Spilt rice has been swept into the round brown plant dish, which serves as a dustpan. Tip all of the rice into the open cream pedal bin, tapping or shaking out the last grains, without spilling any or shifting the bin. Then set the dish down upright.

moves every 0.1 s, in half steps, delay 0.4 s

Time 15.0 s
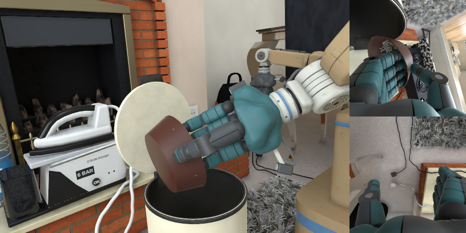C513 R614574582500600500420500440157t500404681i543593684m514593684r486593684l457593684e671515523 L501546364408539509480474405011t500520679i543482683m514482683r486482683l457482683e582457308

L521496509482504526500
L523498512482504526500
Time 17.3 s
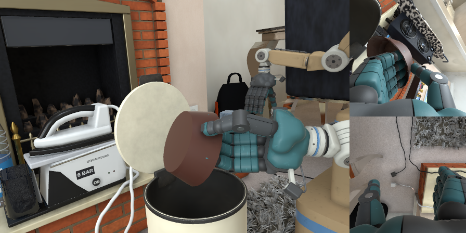C513 R614574582500600500420500440157t500404681i543593684m514593684r486593684l457593684e671515523 L514541372401489512500430429011t500520679i543483683m514483682r486483682l457482683e623494322

L506510499
L481480491
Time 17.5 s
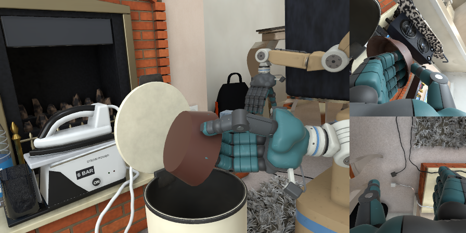C513 R614574582500600500420500440157t500404681i543593684m514593684r486593684l457593684e671515523 L513539372401489512500430429011t500520679i543483682m514483682r486483682l457483683e622493321

L492496497
L517530505
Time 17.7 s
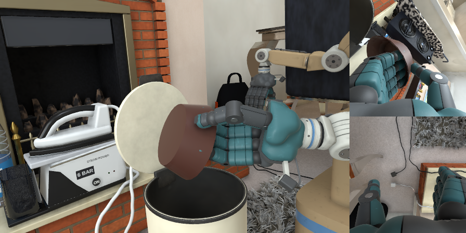C513 R614574582500600500420500440157t500404681i543593684m514593684r486593684l457593684e671515523 L512537372401489512499430429011t500520679i543483682m514483682r486483682l457483683e620491319

L521532505
hold
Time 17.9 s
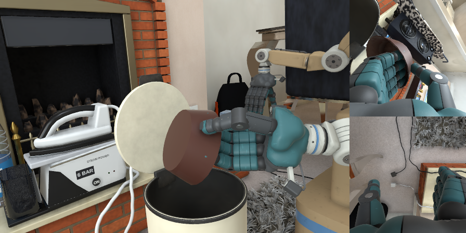C513 R614574582500600500420500440157t500404681i543593684m514593684r486593684l457593684e671515523 L513539372401489511500430429011t500520679i543483682m514483682r486483682l457483682e622493321

hold
hold
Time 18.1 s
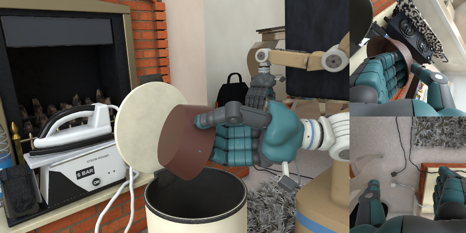C513 R614574582500600500420500440157t500404681i543593684m514593684r486593684l457593684e671515523 L511537371401489512499430429011t500520679i543483682m514483682r486483682l457483682e620491319

L491502491507500493500
L481500481515500484500
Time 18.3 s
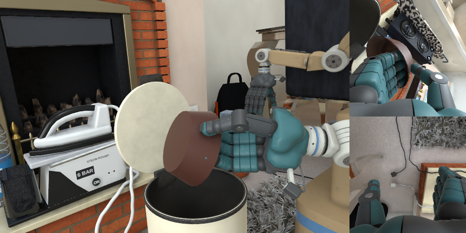C513 R614574582500600500420500440157t500404681i543593684m514593684r486593684l457593684e671515523 L514541372401488512500430429011t500520679i543483682m514483682r486483682l457483682e623494322

L469502475525498471500t500480492l500513494
L464504472534498461500
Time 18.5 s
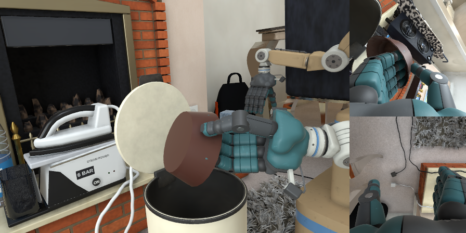C513 R614574582500600500420500440157t500404681i543593684m514593684r486593684l457593684e671515523 L514541372401488512500430429011t500520679i543483682m514483682r486483682l457483682e623495322

L461510474537496453500
L463516478538492451500
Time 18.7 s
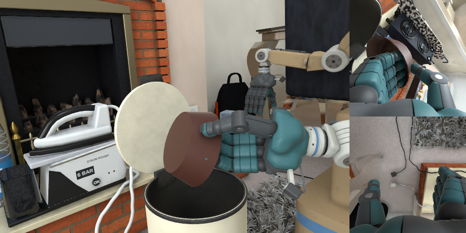C513 R614574582500600500420500440157t500404681i543593684m514593684r486593684l457593684e671515523 L513541372401490511499431428011t500520679i543483682m514483682r486483682l457483682e622493321

L470520485538488451500
L477522492536484453500
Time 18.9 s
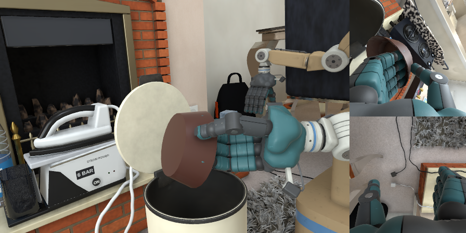C513 R614574582500600500420500440157t500404681i543593684m514593684r486593684l457593684e671515523 L510541369401499510492438422011t500520679i543483682m514483682r486483682l457483682e618488317

L489524504535482455500
L504524517537480455500
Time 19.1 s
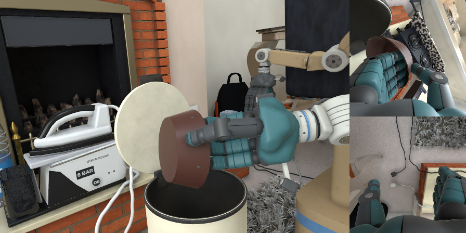C513 R614574582500600500420500440157t500404681i543593684m514593684r486593684l457593684e671515523 L506542366402515511484451414011t500520679i543483682m514483682r486483682l457483682e607477311

L527526532541482460500
L549528550544488464500
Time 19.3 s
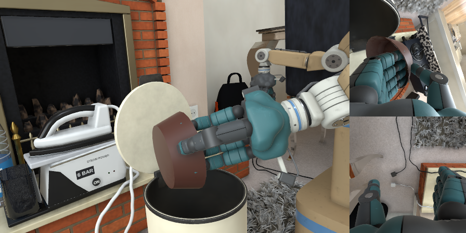C513 R614574582500600500420500440157t500404681i543593684m514593684r486593684l457593684e671515523 L502544364405531510479467408011t500520679i543483682m514483682r486483682l457483682e593466308

L571526563545494468500
L586524576545502472500
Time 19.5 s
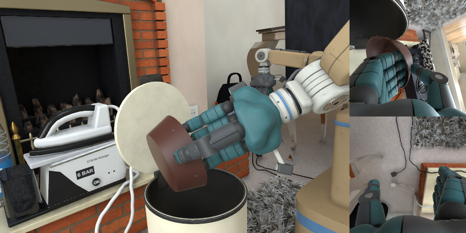C513 R614574582500600500420500440157t500404681i543593684m514593684r486593684l457593684e671515523 L501547365412546509481483403011t500520679i543483682m514483682r486483682l457483682e578455309

L591526581540508474500
L589530582534512473500
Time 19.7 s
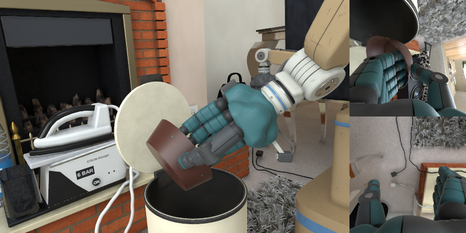C513 R614574582500600500420500440157t500404681i543593684m514593684r486593684l457593684e671515523 L503550368419558511487500401011t500520679i543483682m514483682r486483682l457483682e568447312

L584534584531512472500
L576538586529512472500
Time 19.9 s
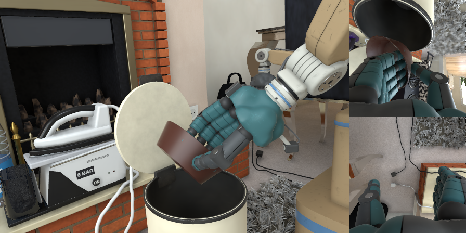C513 R614574582500600500420500440157t500404681i543593684m514593684r486593684l457593684e671515523 L508552373424563517490514402011t500520679i543483682m514483682r486483682l457483682e569447312

L556540598526510474500
L534540608526506474500
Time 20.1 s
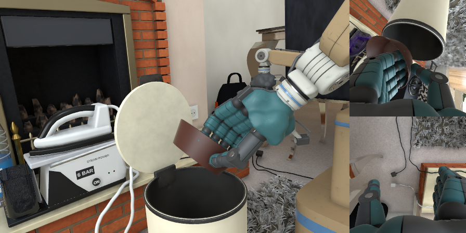C513 R614574582500600500420500440157t500404681i543593684m514593684r486593684l457593684e671515523 L520556384432567531491534406011t500520679i543483682m514483682r486483682l457483682e578452309

L514542618524502475500
L502544622521500479500
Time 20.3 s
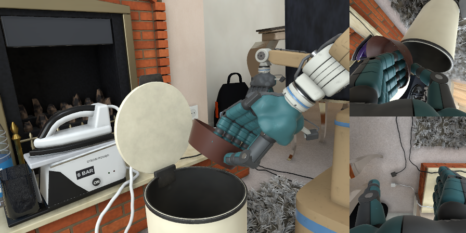C513 R614574582500600500420500440157t500404681i543593684m514593684r486593684l457593684e671515523 L530559393440569541492545411011t500520679i543483682m514483682r486483682l457483682e589460307

L495544625515500478500
L493540624511502479500
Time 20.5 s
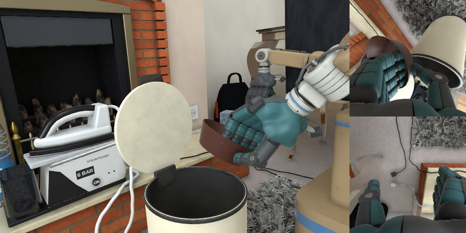C513 R614574582500600500420500440157t500404681i543593684m514593684r486593684l457593684e671515523 L536563403448570549494554416011t500520679i543483682m514483682r486483682l457483682e598471308

L489538626507502481500
L485538625505502481500
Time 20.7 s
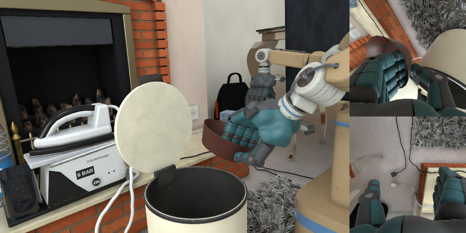C513 R614574582500600500420500440157t500404681i543593684m514593684r486593684l457593684e671515523 L538567416453569555499562421011t500520679i543483682m514483682r486483682l457483682e603485314

L487534625503504480500
L491532624501504482500
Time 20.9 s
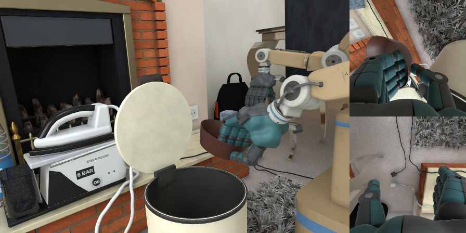C513 R614574582500600500420500440157t500404681i543593684m514593684r486593684l457593684e671515523 L538572429457569559504566425011t500520679i543483682m514483682r486483682l457483682e606500323

L493530628498502484500
L492528630498502484500
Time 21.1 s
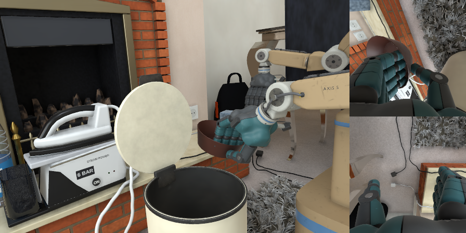C513 R614574582500600500420500440157t500404681i543593684m514593684r486593684l457593684e671515523 L537576442462570561508568427011t500520679i543483682m514483682r486483682l457483682e605512334

L490526632498502484500
L488522632498502486500
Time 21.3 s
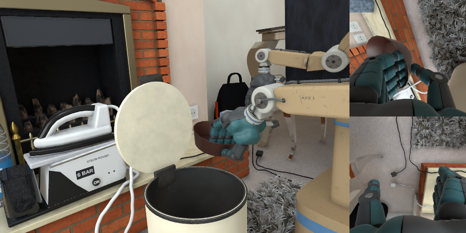C513 R614574582500600500420500440157t500404681i543593684m514593684r486593684l457593684e671515523 L535580456467572562513568428011t500520679i543483682m514483682r486483682l457483682e602522346

L488518632496500487500
L488516630496498487500
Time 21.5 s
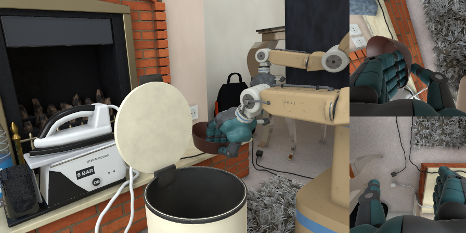C513 R614574582500600500420500440157t500404681i543593684m514593684r486593684l457593684e671515523 L535583470472574561516567427011t500520679i543483682m514483682r486483682l457483682e599529360

L483512627494494489500
L475510624493490493500
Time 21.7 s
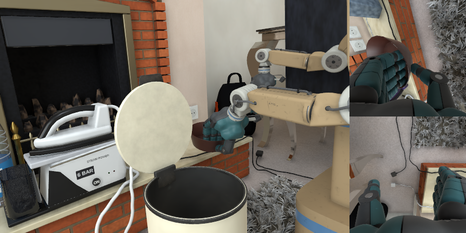C513 R614574582500600500420500440157t500404681i543593684m514593684r486593684l457593684e672515523 L534586484477576561520565427011t500520679i543483682m514483682r486483682l457483682e594534375

L463508622492484497500
L454510614492478499500
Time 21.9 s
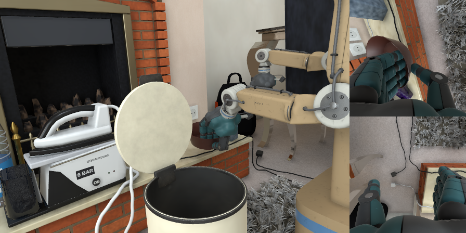C513 R614574582500600500420500440157t500404681i543593684m514593684r486593684l457593684e672516523 L532588499481578560523563426011t500520679i543483682m514483682r486483682l457483682e589536389

L444512601494476501500
L439516582493474503500
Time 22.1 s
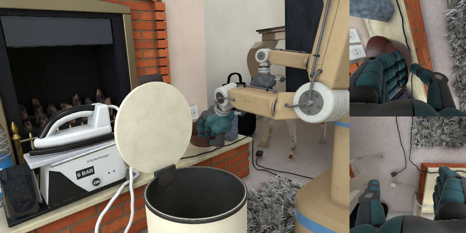C513 R614574582500600500420500440157t500404681i543593684m514593684r486593684l457593684e672516523 L531590513484580558527560425011t500520679i543483682m514483682r486483682l457483682e584535403

L445524556495478503500
L462532535497484504500
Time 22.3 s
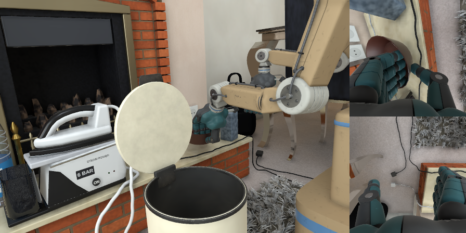C513 R614574582500600500420500440157t500404681i543593684m514593684r486593684l457593684e672516523 L527591526482582554532557424011t500520679i543483682m514483682r486483682l457483682e579532418

L480536511
L494524499
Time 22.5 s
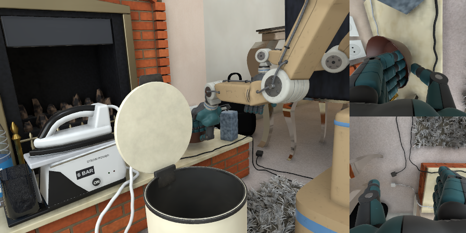C513 R614574582500600500420500440157t500404681i543593684m514593684r486593684l457593684e672516523 L521593538478584550539554426011t500520679i543483682m514483682r486483682l457483682e574526432

L499514492
hold
